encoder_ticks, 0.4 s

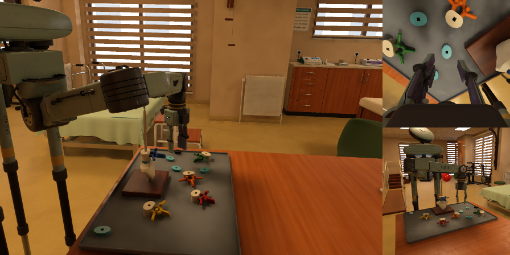R joints 22 107 -88 118 -74 84 -57, 557 262 106, 0 0 -100, -46 -89 0, 46. Torso joints 619. Base. Camera 874 -642 501, -26 91 -32, 96 29 2
2302,3265,1043,3395,1204,2998,1396,46,619,0,0,2048

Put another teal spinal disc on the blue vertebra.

2298,3252,1021,3400,1183,2984,1401,46,619,0,0,2048
